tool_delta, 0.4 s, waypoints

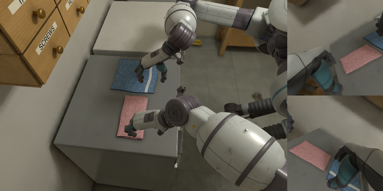R 4 707 606, 0 100 -5, -99 0 10, 79, tips 21 8 153, 30 108 155, 6 108 155. L -22 709 338, 0 100 4, 100 0 -9, 79, tips 21 -8 153, 30 -108 155, 6 -108 154. Camera 845, -4 81 58, 100 5 0

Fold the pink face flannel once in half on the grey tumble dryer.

done
